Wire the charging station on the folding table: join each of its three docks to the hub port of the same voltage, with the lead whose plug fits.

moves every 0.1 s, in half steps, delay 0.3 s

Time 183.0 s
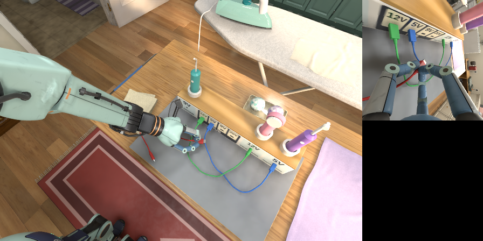C563 R511644307579561500531460413006t500485646i499499637m485507646e442527275

R515500492502478500500
R515500494500478500500
R515500494500476500500
R513500492500476500500
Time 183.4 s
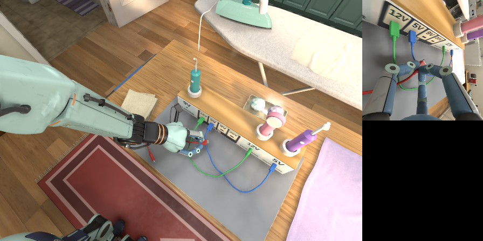C563 R514645306578561513544461419007t500485645i499499637m485507646e446525271

R513500492500478500500
R513502494500478500500m514484489
R514504496500478500500
R512504498500478500500
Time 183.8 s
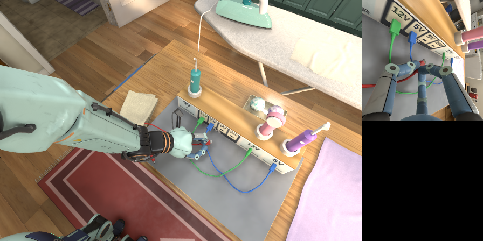C563 R517644304575561526557460428007t500485645i499499637m485507646e450524266

R512504500500478500500
R510504502500478502500
R511504504500478502500
R510504502500476500500m515485489
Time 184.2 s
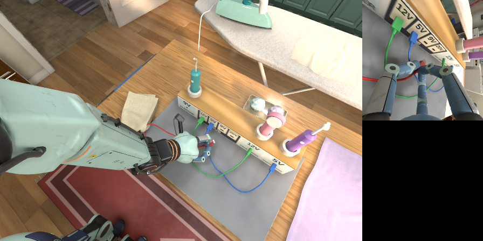C563 R519645304570561538568460439007t500485645i499499637m485507646e455524262

R509504503500476500500
R509504503502478500500
R510504502502478500500
R511504504500478500500
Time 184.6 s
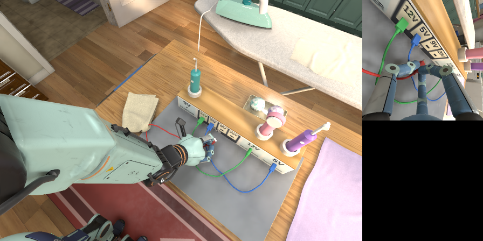C563 R521646305562562549578460451007t500485645i499499637m485507646e460525258

R510506502500478500500
R513506506500484500500
R514504510500488500500
R515504516
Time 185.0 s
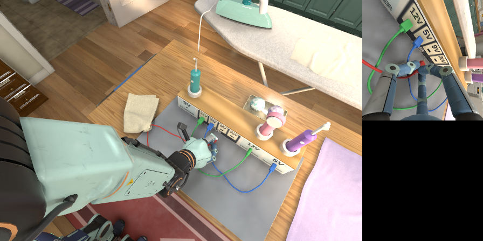C563 R523647307553561558585460464007t500485645i499499637m485507646e464527254

R513506518t500514493m516486489
R508504513
hold
hold
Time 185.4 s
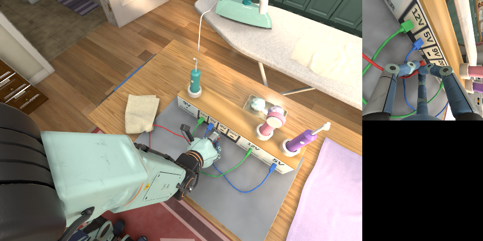C563 R526648309549561562587460470007t500485645i499499637m485507646e466530254

hold
hold
hold
hold
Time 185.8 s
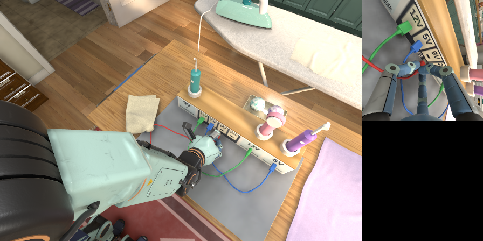C563 R526649310549561562587460470006t500485645i499499637m485508646e466530254

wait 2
R503500504500498500500
R505500505500496498500
R505500505499496496500
R505500503499496496500
R503502506499496496500t500513493m516485488
R503502506499494496500
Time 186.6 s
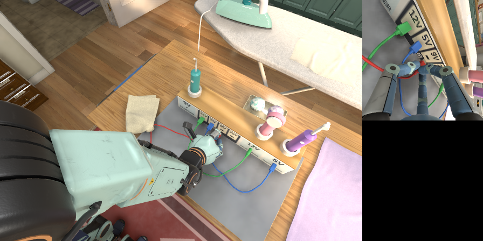C563 R527648311549561563587459472006t500485645i499499637m485508646e466531254

R505500505
R505500503500496498500
R502500502
hold
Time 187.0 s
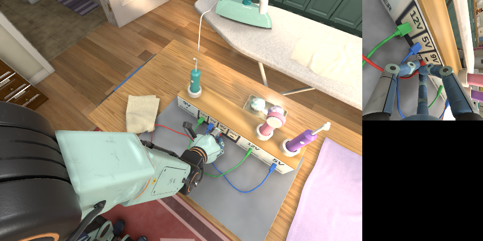C563 R528649312548560564587457475006t500485645i499499637m487509645e467532254

hold
hold
hold
hold
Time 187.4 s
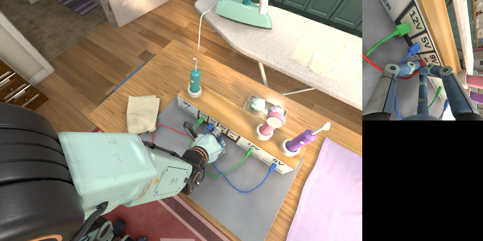C563 R528648313548560565587456476006t500485645i499499637m487509645e467532254

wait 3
Rt500517491i496497497m518482486
R500500502t500518490i495497496m519481484
R503502504m520481484
hold
hold
R502500502
hold
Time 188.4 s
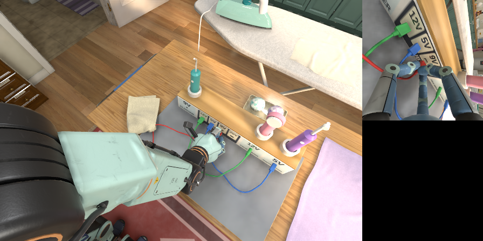C563 R528649313548560565587456476006t500485645i497498636m487509645e467533254

R503500504i497499498
hold
R502500502
R503502504
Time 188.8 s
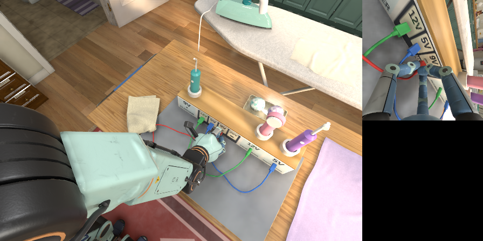C563 R529649313548560565587456476007t500485645i497498635m487509645e467533254

R503502504
R503500504t500519489i498500500m519480484
R505498503
R505500505
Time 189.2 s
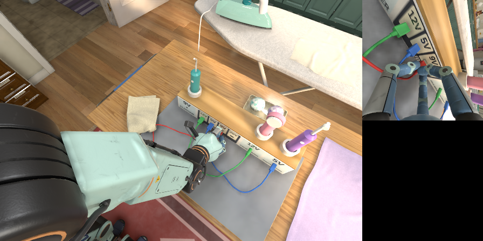C563 R529649314548560565587456476007t500485645i497498635m487509645e467533255

hold
R503500506
R505500505
R505500507
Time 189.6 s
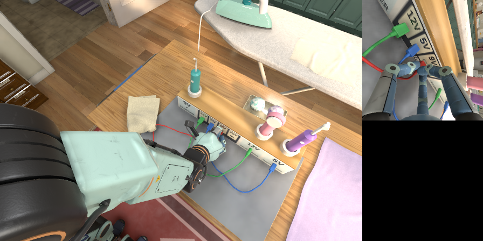C563 R529649314548560565587456476007t500485645i497498635m487508645e467533255

hold
R500500500500500500500
R500502500i499501501
Rm520480483
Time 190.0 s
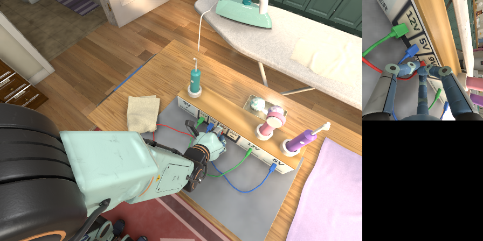C563 R529649314548560564587456476007t500485645i497498635m486508645e467533255

hold
hold
hold
hold
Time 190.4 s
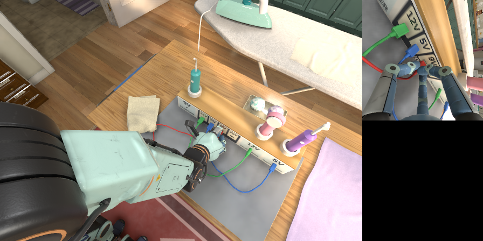C563 R529649314548560564587457476007t500485645i497499636m487508645e467533255

R502500502
R502500502502500498500
R503502504
R503502506
R505500505
R505500507
R505502507
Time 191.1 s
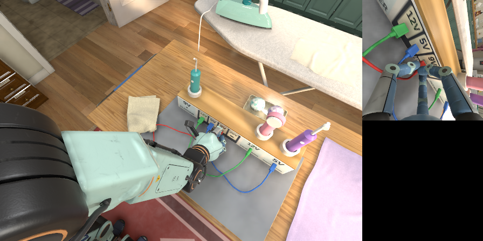C563 R529649314548559565586456476007t500485645i497499636m487508645e467533255

R505502507
R507502509
R507500509
R507500509t499519489i500501501m519480484
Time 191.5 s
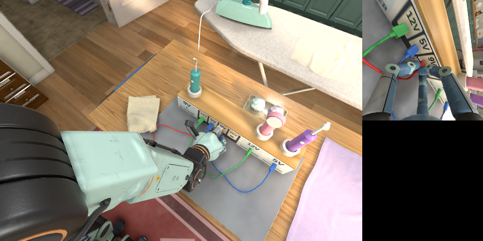C563 R529649314548559565586456476007t500485645i497499636m486508645e467533255

R508502511
hold
hold
R505502507
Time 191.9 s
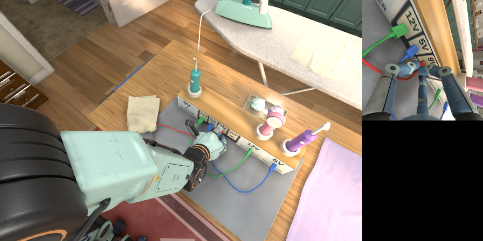C563 R530649315548559565586456476007t500485645i497499636m486508645e467534255

R507502507
R507502509
hold
R507502509
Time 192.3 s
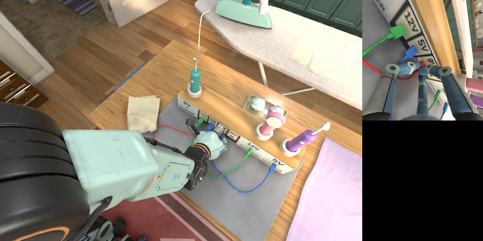C563 R530649315548559565586456476006t500485645i497499637m486508645e467534255

hold
R510502511
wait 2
R507502509
R505504507t499519489i499499499m519481484
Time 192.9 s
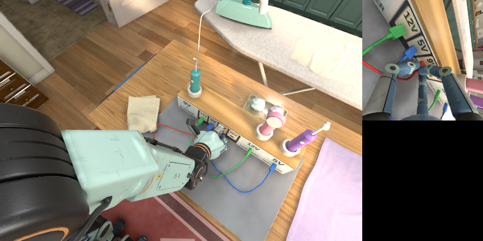C563 R530649315548559565587456476006t500485645i497499637m486507645e467534255

R505504505
R503504504
R502504502
R500502500
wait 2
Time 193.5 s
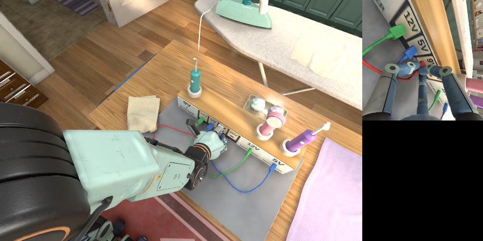C563 R530649315548559565586456476006t500485645i498500637m487508645e467534255

hold
R500502500
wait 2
R500502498
hold
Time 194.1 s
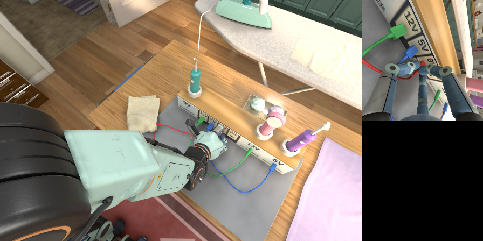C563 R530649315548559565586456476006t500485645i498500637m487508645e467534255

R498500498
R500500500
Rt499519489i498498498m519480485
hold
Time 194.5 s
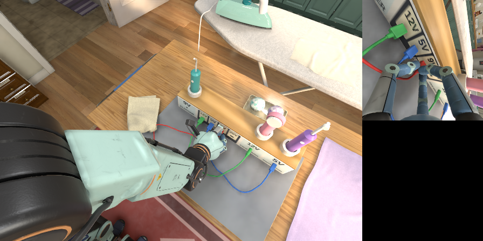C563 R530649315548559565586456476006t500485645i498500637m487508645e467534255

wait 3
Rt500511494i499499499m512490492
Rt500501500i499500500m501499500
Rt500498500i502501500m498501500
R500500498t500497500
R497500494
R492496489i502501501
R487488484
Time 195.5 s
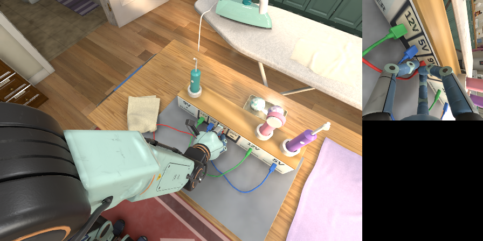C563 R530649315548559565586456476009t500482646i499500637m485510645e467534255

R482474474
R475466471498502502500t500498500i511506505m498501501
R471460480499508506500t500498501i514508507m497501501
R466462491499512508500t500496501i515508507m496502501
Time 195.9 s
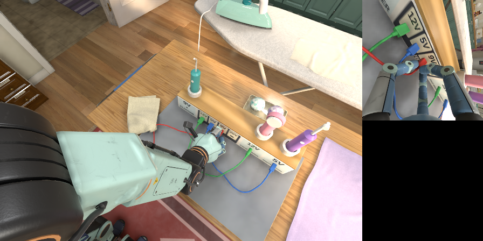C563 R527646311548559565586456476009t500482645i500501637m485510645e466530253

R463464496499514508500i511506505m496501501
R462470500497514509500t500496501i508504503m496502501
R457480509495514507500i505503502
R453486513495514505500t500497500i504502501m497501500
